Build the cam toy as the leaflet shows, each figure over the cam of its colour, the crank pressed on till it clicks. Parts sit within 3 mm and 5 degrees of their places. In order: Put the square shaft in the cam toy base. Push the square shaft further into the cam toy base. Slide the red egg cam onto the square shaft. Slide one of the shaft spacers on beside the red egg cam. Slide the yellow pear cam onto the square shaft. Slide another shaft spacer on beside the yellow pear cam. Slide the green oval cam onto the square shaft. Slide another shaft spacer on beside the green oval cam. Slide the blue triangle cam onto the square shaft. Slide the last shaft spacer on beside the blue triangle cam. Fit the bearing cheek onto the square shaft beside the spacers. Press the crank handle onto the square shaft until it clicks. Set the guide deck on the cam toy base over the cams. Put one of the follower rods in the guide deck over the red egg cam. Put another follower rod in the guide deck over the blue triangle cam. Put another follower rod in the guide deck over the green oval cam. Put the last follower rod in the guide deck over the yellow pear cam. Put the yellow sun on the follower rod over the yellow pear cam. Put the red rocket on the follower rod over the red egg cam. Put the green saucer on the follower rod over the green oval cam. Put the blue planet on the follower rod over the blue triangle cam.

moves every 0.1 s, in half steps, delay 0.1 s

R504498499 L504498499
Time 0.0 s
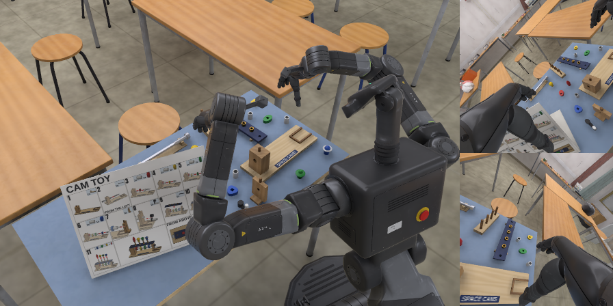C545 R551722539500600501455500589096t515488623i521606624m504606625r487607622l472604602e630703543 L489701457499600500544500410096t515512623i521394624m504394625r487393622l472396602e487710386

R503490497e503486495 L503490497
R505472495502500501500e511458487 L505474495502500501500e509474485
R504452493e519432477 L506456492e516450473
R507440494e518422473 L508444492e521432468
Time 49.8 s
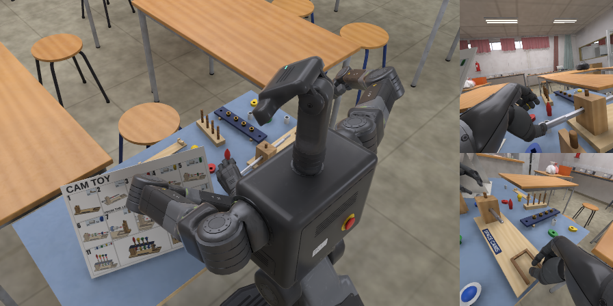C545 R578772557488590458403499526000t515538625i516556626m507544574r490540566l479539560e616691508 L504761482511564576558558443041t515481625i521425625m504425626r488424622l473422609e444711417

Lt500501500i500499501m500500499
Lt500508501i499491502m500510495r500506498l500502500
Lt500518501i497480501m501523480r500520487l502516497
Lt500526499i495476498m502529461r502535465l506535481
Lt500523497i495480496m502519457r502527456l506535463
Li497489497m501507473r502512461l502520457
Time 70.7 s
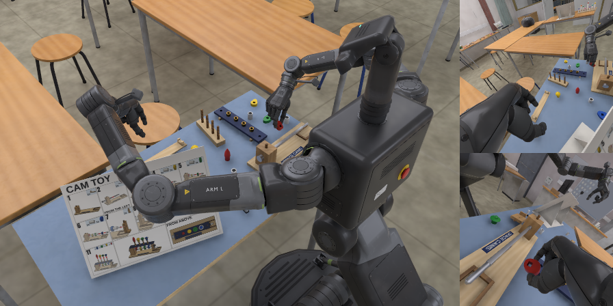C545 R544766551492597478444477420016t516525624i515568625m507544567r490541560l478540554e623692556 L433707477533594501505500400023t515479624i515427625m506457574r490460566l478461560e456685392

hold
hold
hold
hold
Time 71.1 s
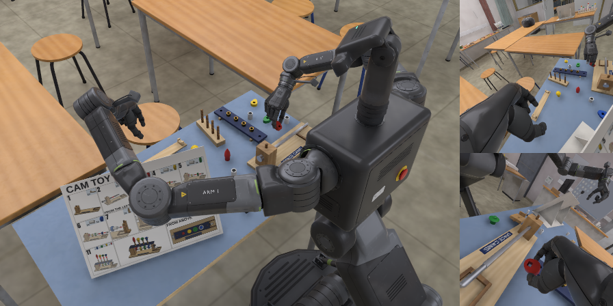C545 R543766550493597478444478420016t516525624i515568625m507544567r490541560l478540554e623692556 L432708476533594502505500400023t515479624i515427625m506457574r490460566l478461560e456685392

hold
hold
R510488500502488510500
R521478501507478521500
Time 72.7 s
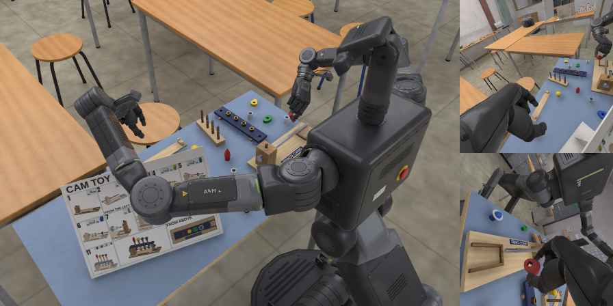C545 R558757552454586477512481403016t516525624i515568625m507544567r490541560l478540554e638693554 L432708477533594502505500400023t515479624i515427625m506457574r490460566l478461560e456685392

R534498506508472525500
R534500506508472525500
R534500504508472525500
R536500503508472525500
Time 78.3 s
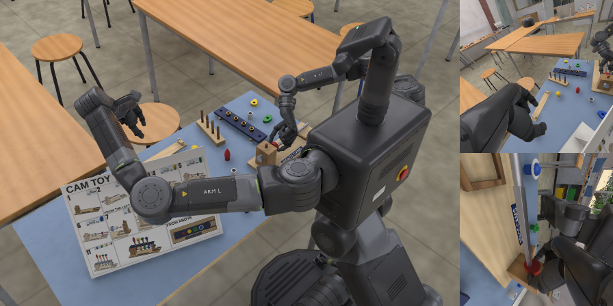C545 R539763518436559450570519432016t515524624i515568625m507544567r490541560l478540554e623702554 L432708477533594502505500400023t515479624i515427625m506457574r490460566l478461560e456685393

hold
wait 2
R504498501
hold
hold
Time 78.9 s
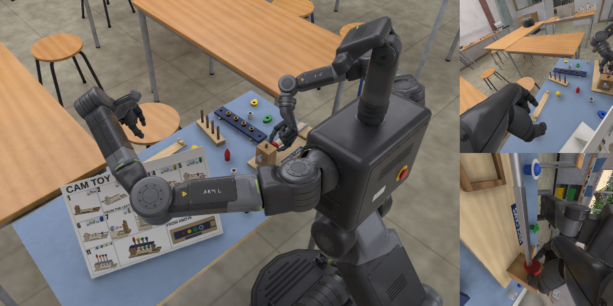C545 R539763518436559450570519432016t515524624i515568625m507544567r490541560l478540554e623702554 L432708477533594502505500400023t515479624i515427625m506457574r490460566l478461560e456685392

hold
R502498500t501502500i500498500
Rt501500500i500499500
Rt500499500i500501500
Rt500498500i500502500
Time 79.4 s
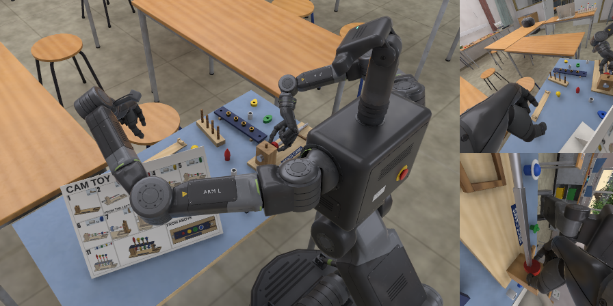C545 R539763518436559450570519432018t516523624i515568625m507544567r490541560l478540554e623702554 L432708477533594502505500400023t515479624i515427625m506457574r490460566l478461560e456685392

Rt500498500i500503500
Rt500497500i500503500
Rt500496500i500505500m500500503r500500502l500500502
Rm500500505r500500503
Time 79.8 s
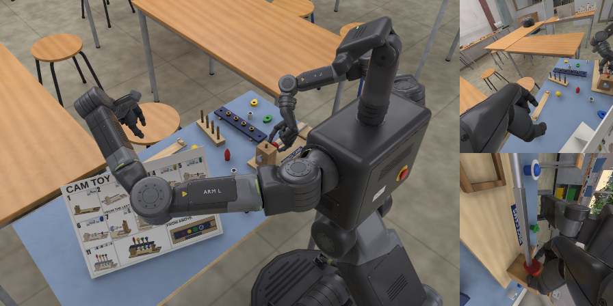C545 R539763518436559450570519432022t515521624i515572625m507544567r490541560l478540554e623702554 L432708477533594502505500400023t515479624i515427625m506457574r490460566l478461560e456685393

Ri500503500m500500505r500500503
Rm499500504l500500502
Rr500500502
Rr500500502
R504484501r500500502l501500501
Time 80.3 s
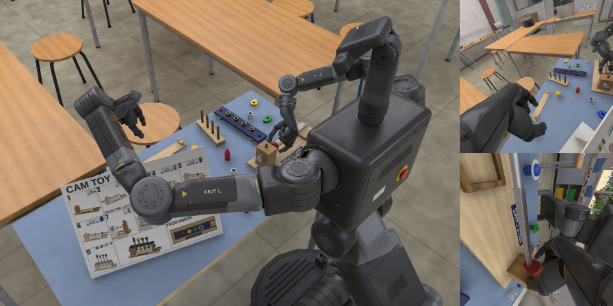C545 R539763518436559450570519432026t515518624i515575625m506544574r490541563l478540557e623702554 L432708477533594502505500400023t515479624i515427625m506457574r490460566l478461560e456685393

R512460505
R517448512502498500500r500499501l501500501
R517452518510492500500r500499501l500499501
R511466528518486498500
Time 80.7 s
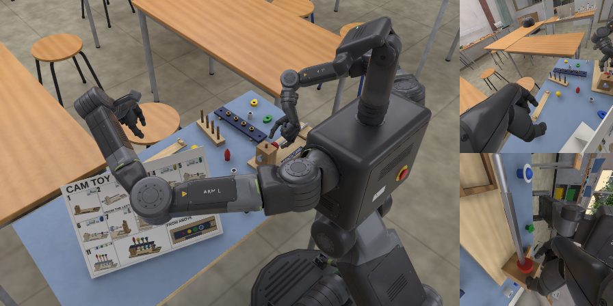C545 R541757519436559450571520432026t515518624i515575625m506544574r490541565l478540558e626699555 L432708477533594502505500400023t515479624i515427625m506457574r490460566l478461560e456685393

R505480536524482496500l500499501
R498490540526478496500
R494494543528478495500
R494496541530478495500
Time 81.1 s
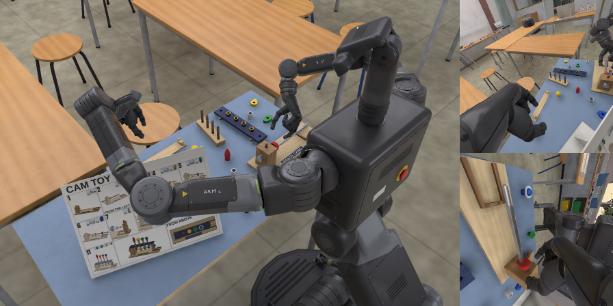C545 R542752526443568453579527445026t515518624i515575625m506544574r490540566l478539559e623694556 L432708477533594502505500400023t515479624i515427625m506457574r490460566l478461560e456685393

R496496542530476497500l501500500e464470503
R496496540530476497500
R498498542530478497500
R501500539530478495500
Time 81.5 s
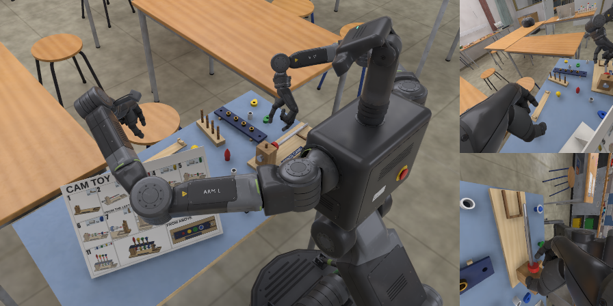C545 R541752535453578459587535466026t515518624i515575625m506544574r490540566l479539559e616688557 L432708477533594502505500400023t515479624i515427625m506457574r490460566l478461560e456685392

R503502536530478495500
R505502536530478495500
R507504535530476497500
R509506535530476497500
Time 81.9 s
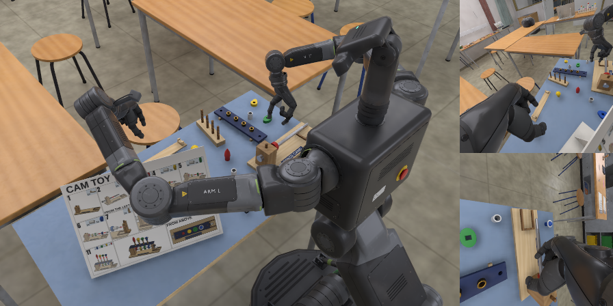C545 R542754543462587470592536488026t515518624i515575625m506544574r490540566l479539559e611684556 L432708477533594502505500400023t515479624i515427625m506457574r490460566l478461560e456685392

R510508532530478497500
R512510530530478497500
R514512530530478495500
R514514532530478495500
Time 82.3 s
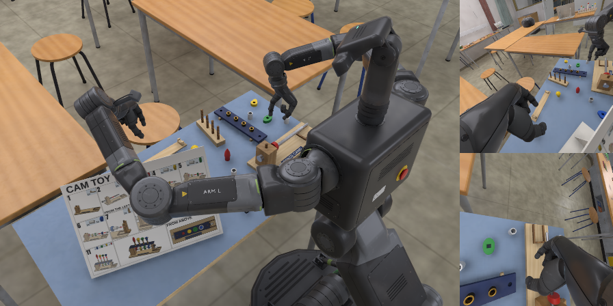C545 R544756550468593483593534511026t515518624i515575625m506544574r490540566l479539559e609682556 L432708477533594502505500400023t515479624i515427625m506457574r490460566l478461560e456685392

R516514531530478497500
R519518528530478497500
R524518529530478495500
R526518529530478495500
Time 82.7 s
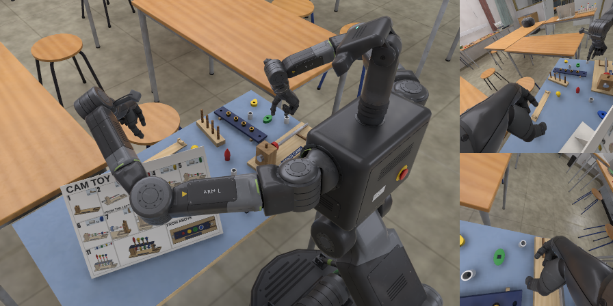C545 R547760557473596499591526533026t515518624i515575625m506544574r490540566l479539559e609681556 L432708477533594502505500400023t515479624i515427625m506457574r490460566l478461560e456685392

R526518529530476497500
R525520527530476497500
R525522525530478497500e500502500
R523522525530478495500
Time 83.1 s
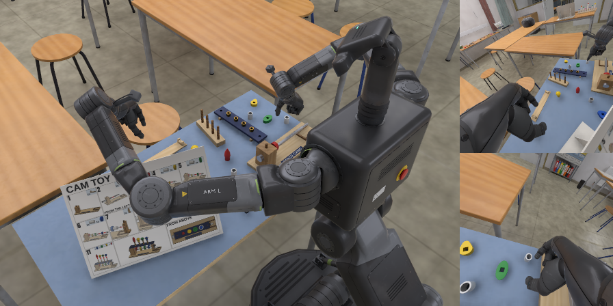C545 R552764564475596515584514552026t515518624i515575625m506544574r490540566l479539559e611681556 L432708477533594502505500400023t515479624i515427625m506457574r490460566l478461560e456685392

R523520527530478495500
R519514520522482497500
R513506509512492499500
R505500503
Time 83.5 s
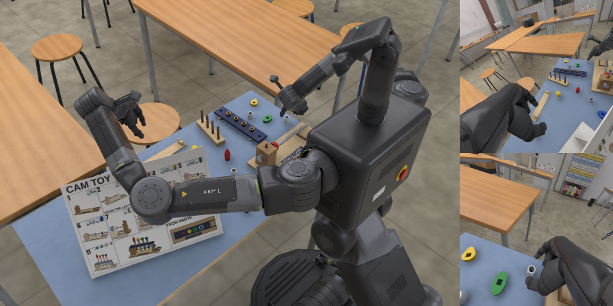C545 R556769569475592529575500566026t515518624i515575625m506544574r490540566l479539559e611682556 L432708477533594502505500400023t515479624i515427625m506457574r490460566l478461560e456685392

hold
hold
R502524500t500502500i500498500
R500546502498500500500t500505500i500495500
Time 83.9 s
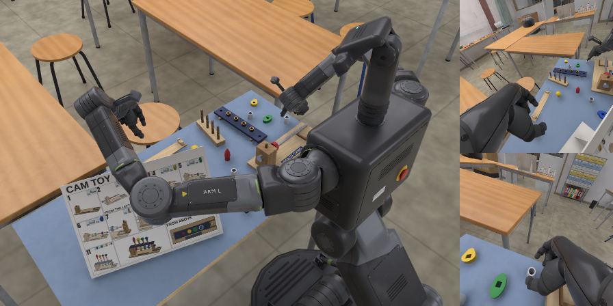C545 R557769570474592531575498566026t515518624i515575625m506544574r490540566l479539559e611683556 L432708477533594502505500400023t515479624i515427625m506457574r490460566l478461560e456685393

R502550501t501518497i502482497m500500498r500501498l500500498
R502534501t500504500i500496500m501500500r501500500l500500501
R502520500t499496501i499504501m500500501r500500501l500500501
Rt499491502i498510502
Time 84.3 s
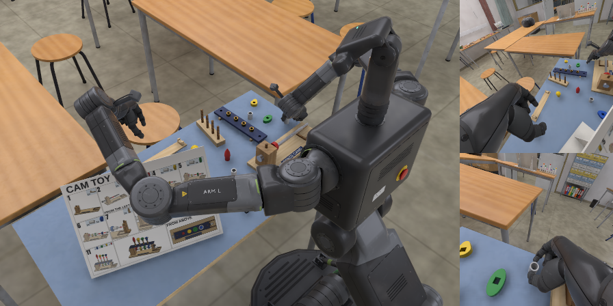C545 R556778570475592530575499566009t516529623i517564624m506544573r490540565l479539558e609688556 L432708477533594502505500400023t515479624i515427625m506457574r490460566l478461560e456685393

Ri499505500
Rt500498500
hold
R504498499t500509500i500493500
Rt500513500i500489500
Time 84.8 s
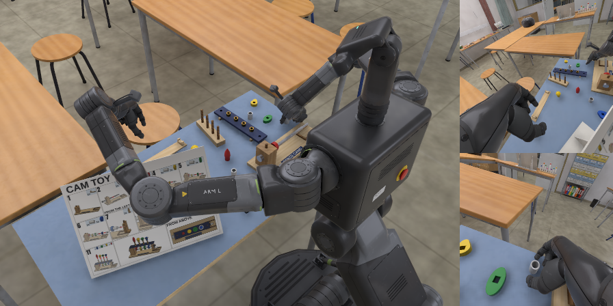C545 R556779570474592530575499566023t515521625i515573625m506544574r490540566l479539560e608689556 L432708477533594502505500400023t515479624i515427625m506457574r490460566l478461560e456685392

R504496499t500513500i500488500
R504496499t500502499i500498499
Rt501505498i501494498m500500498r500500498l500500499
Rt501510497i502490497m500500497r500500497l501500497
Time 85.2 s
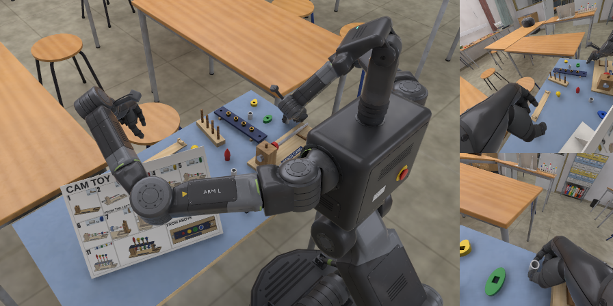C545 R557779570474592530575499566008t515531625i515564626m506544574r490540566l479539560e609688556 L432708477533594502505500400023t515479624i515427625m506457574r490460566l478461560e456685392

R502498500t501511497
R502496500t501511497m500500497r500500497l501501497
R501488498t501511497i501490497m500500497r500500497l501500497
R501476498m500500497l500500498
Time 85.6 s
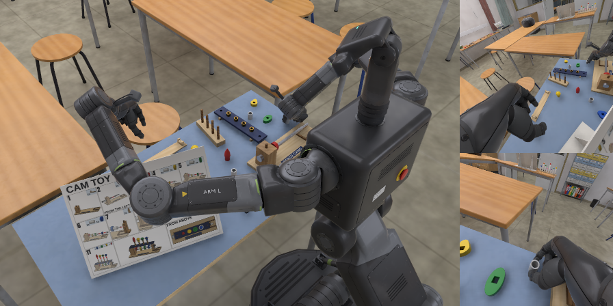C545 R557778570474592530575499566006t515532624i516563625m506544571r490540563l479539557e609688556 L432708477533594502505500400023t515479624i515427625m506457574r490460566l478461560e456685392

R501462498m500500497r500500497l500500498
R502450500
R502456501m500500497r500501497l500501498
hold
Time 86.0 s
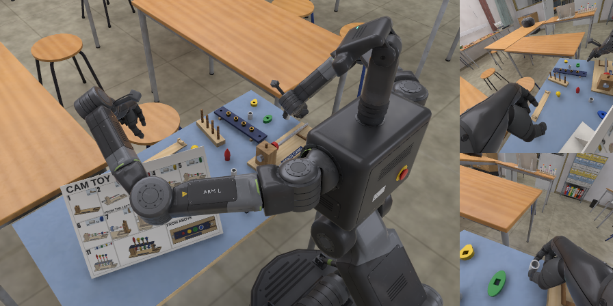C545 R557772570474592530575499566006t515532624i515563625m506544567r490540560l479540554e611684556 L432708477533594502505500400023t515479624i515427625m506457574r490460566l478461560e456685392

R502494500m500500497r500501498l500501498
hold
hold
R510496498487506505500m500501498r500501499l500501499
R519492493473512509500
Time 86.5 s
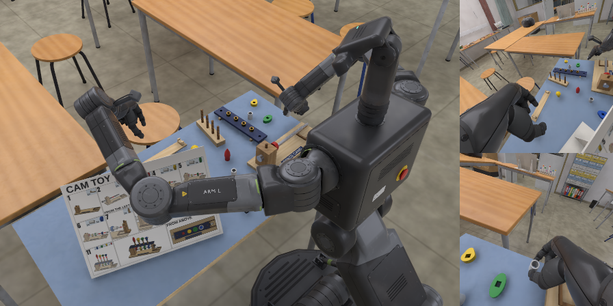C545 R557769570474592530575499566006t515532624i515563625m506544564r490541557l478541552e612683557 L432708477533594502505500400023t515479624i515427625m506457574r490460566l478461560e456685393

R523492492468516510500
R522492490468516510500r499502499
R523492492468516510500
R523492492466516511500e543490498
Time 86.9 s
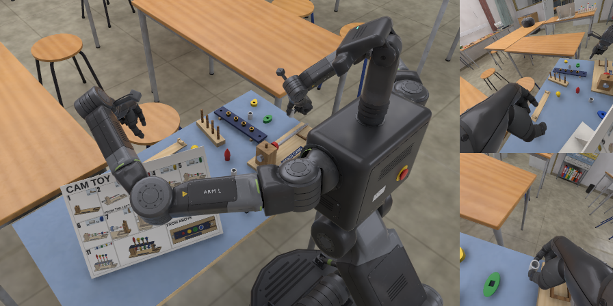C545 R560768568470595514581517557006t515532624i515563625m506545562r490542556l478542551e621681557 L432708477533594502505500400023t515479624i515427625m506457574r490460566l478461560e456685392

R523492492466516511500
R522492490466516511500
R524494490468514510500
R524492490468514510500
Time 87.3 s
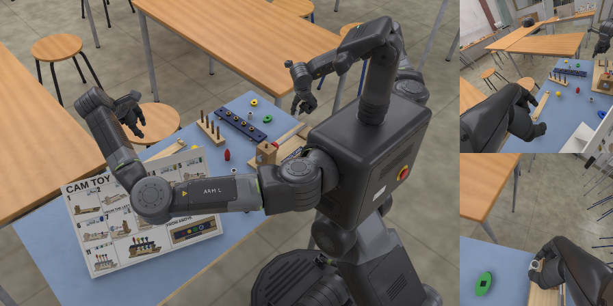C545 R564766565464593495584535540006t515532624i515563625m506545562r490543556l478542551e631680556 L432708477533594502505500400023t515479624i515427625m506457574r490460566l478461560e456685392

R522492490468516510500
R520494491466516511500
R522494490466516511500
R525494492467516508500
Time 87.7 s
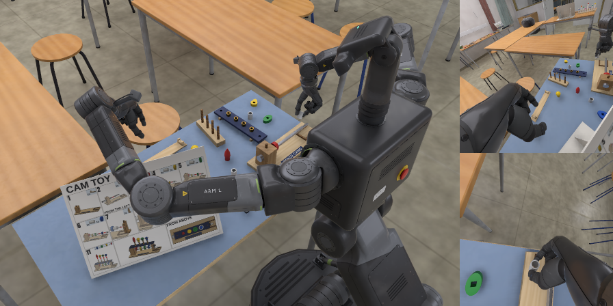C545 R568764563455587478585549521006t515532624i515563625m506545562r490543556l478542551e639681555 L432708477533594502505500400023t515479624i515427625m506457574r490460566l478461560e456685392

R523494492467516508500
R522494490468516510500
R522494490468514510500
R524496490466514511500
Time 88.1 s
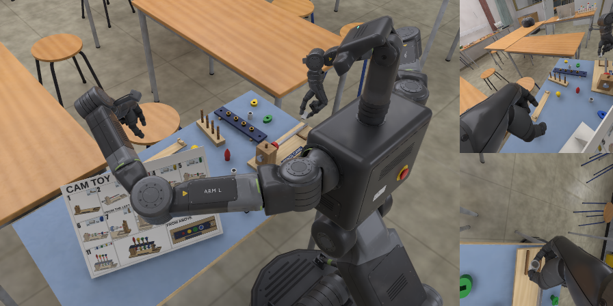C545 R572763561446576464582557498006t515532624i515563625m506545562r490543556l478542551e645683553 L432708477533594502505500400023t515479624i515427625m506457574r490460566l478461560e456685393

R524496488466516511500
R524496488468516510500
R524496488468516510500
R524496490468516510500
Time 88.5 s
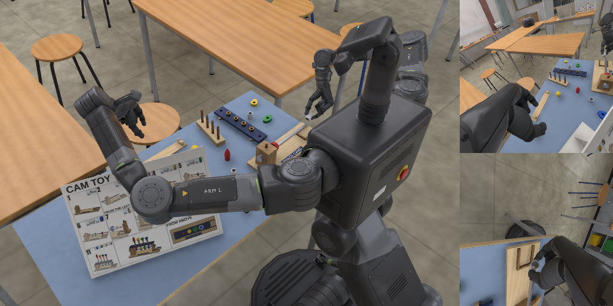C545 R577762558437562453576559475006t515532624i515563625m506545562r490543556l478542551e650685551 L432708477533594502505500400023t515479624i515427625m506457574r490460566l478461560e456685393

R524496488468516510500
R523496486468516510500
R523496486466516511500
R520496489469514510500
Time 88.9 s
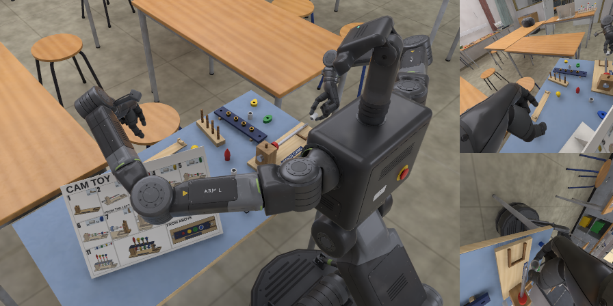C545 R581761556427545449568556452006t515532624i515563625m506545562r490543556l478542551e654688550 L432708477533594502505500400023t515479624i515427625m506457574r490460566l478461560e456685393

R513496493481508507500
hold
hold
hold
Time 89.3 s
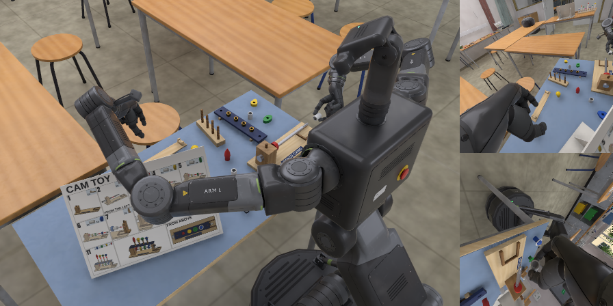C545 R584760555421534448561551440006t515532624i515563625m506545562r490543556l478542551e655690549 L432708477533594502505500400023t515479624i515427625m506457574r490460566l478461560e456685393

hold
hold
R500498498
hold
R500498498
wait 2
R490516502
R479530505e466512513
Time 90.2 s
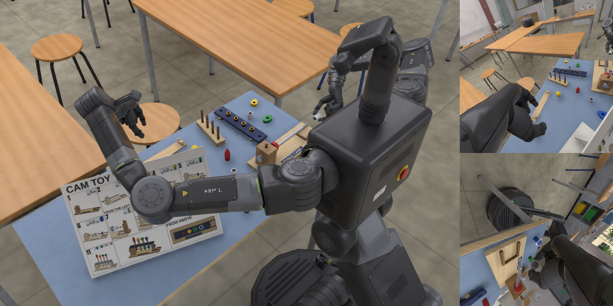C545 R583760555422534448562551440006t515532624i515563625m506545562r490543556l478542551e655690549 L432708477533594502505500400023t515479624i515427625m506457574r490460566l478461560e456685393

R474532502
R477522500
R483512492
R484502485
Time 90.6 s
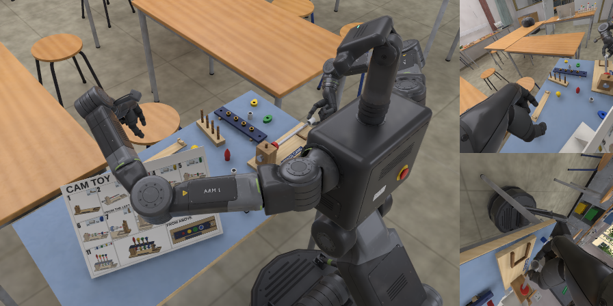C545 R578766556422534448562551440006t515532624i515563625m506545562r490543556l478542551e648693551 L432708477533594502505500400023t515479624i515427625m506457574r490460566l478461560e456685393

R482498478
R476498471
R477498473
R480496478
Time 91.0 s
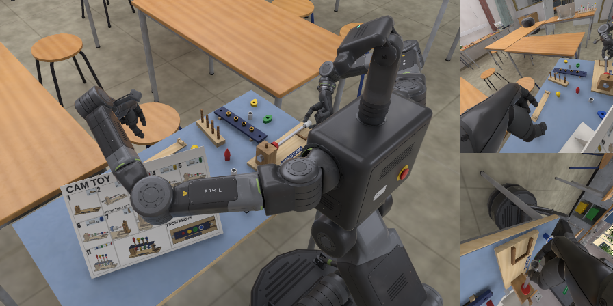C545 R574767551422534448562551440006t515532624i515563625m506545562r490543556l478542551e648693551 L432708477533594502505500400023t515479624i515427625m506457574r490460566l478461560e456685392

R483496484
R486496485
Rt500510497
hold
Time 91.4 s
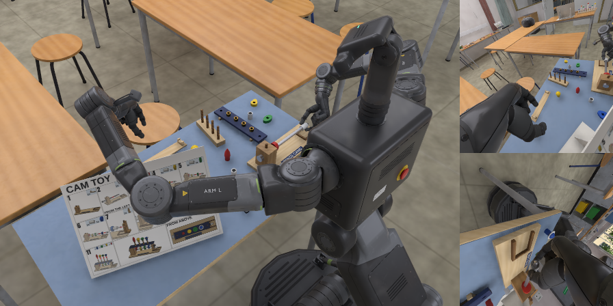C545 R570766548422534448562551440006t515532624i515563625m506545562r490543556l478542551e647694551 L432708477533594502505500400023t515479624i515427625m506457574r490460566l478461560e456685393

hold
hold
hold
R481498480
R460498463
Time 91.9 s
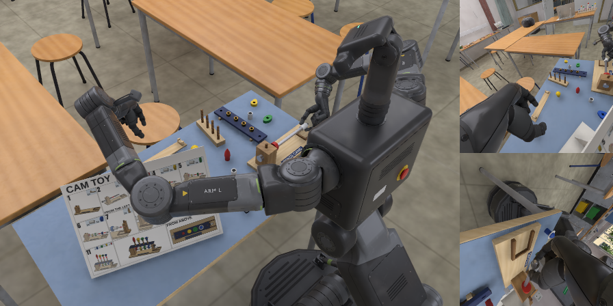C545 R570766548422534448562551440006t515532624i515563625m506545562r490543556l478542551e647694552 L432708477533594502505500400023t515479624i515427625m506457574r490460566l478461560e456685393

R449498453e477500508
R451498454500500502500e477500508
R450498451e475502506
R451498453
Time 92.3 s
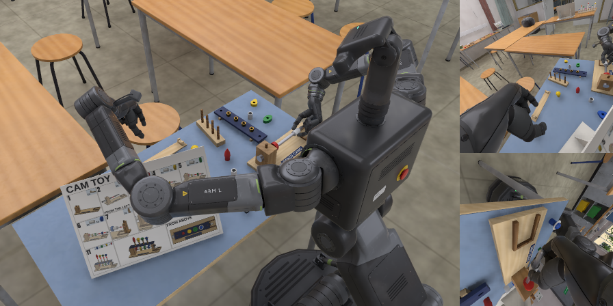C545 R561766539422534448562551440006t515532624i515563625m506545562r490543556l478542551e643694553 L432708477533594502505500400023t515479624i515427625m506457574r490460566l478461560e456685393

R450498451
R453498452
R453498454
R459498459
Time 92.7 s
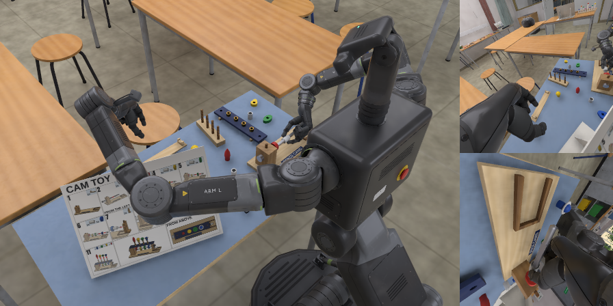C545 R550766529421533448561551440006t515532624i515563625m506545562r490543556l478542551e637696554 L432708477533594502505500400023t515479624i515427625m506457574r490460566l478461560e456685393

R469498469
R483496480500500502500
R494498491
hold
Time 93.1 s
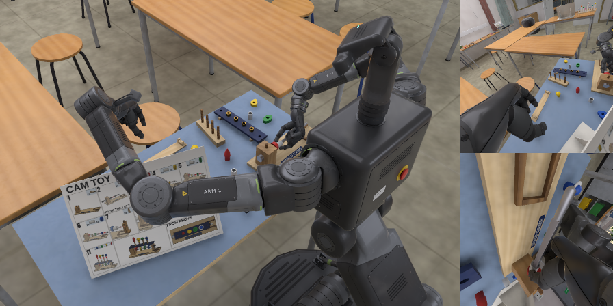C545 R543766523421533448561552440006t514533624i515563625m506545562r490543556l478542551e632697554 L432708477533594502505500400023t515479624i515427625m506457574r490460566l478461560e456685393

R502498500
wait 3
Rt501507498i501492498
Rt500502499i500497499
Rt500499500i500501500
Rt500499500i500501500
Rt500498500i500502500
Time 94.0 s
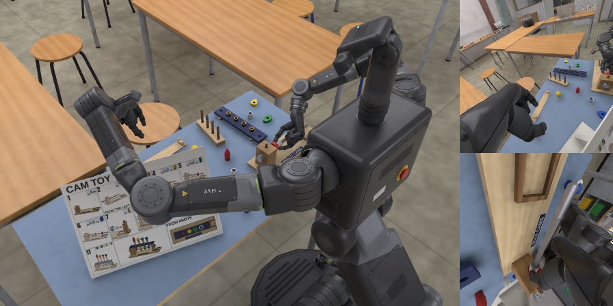C545 R543766522421533448561552440009t514531624i515564625m506545562r490543556l478542551e632697554 L432708477533594502505500400023t515479624i515427625m506457574r490460566l478461560e456685393

Rt500498500i500502500
Rt500493500i500506500m500500502r500499501l500499501
Rt501488500i500511500m500499506r500499502
Rt501488500i500511500r500498506l501498505
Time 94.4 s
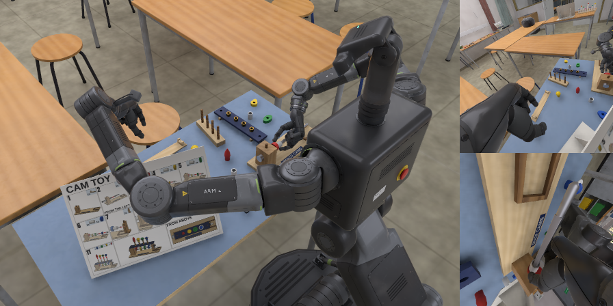C545 R543766522421533448561552440016t514526624i515569625m506545563r490543556l478541551e632697554 L432708477533594502505500400023t515479624i515427625m506457574r490460566l478461560e456685393

Ri500507500m500500506r500499504l501499503
Rt500496500m500500506r500499506l501499506
Rr500499505
Rm500499503l501499504
